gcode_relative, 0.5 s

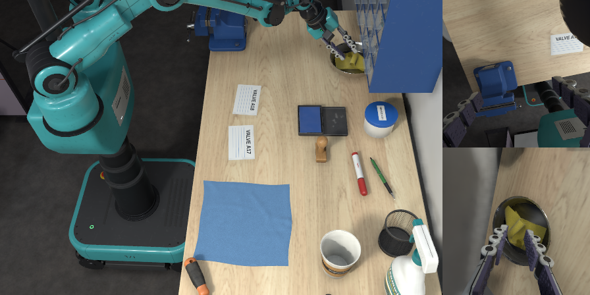R 815 146 80, 61 0 -79, -79 -5 -61, 32. L 475 221 241, 0 0 -100, 0 -100 0, 116. Camera 599 -1018 1134, -11 59 -80, 99 8 -9

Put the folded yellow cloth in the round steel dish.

T1 G91 G1 X8.7 Y0.5 Z-13.0 A5.3 B1.8 C-7.6 S31.7
T2 G91 G1 X0.3 Y0.0 Z-0.1
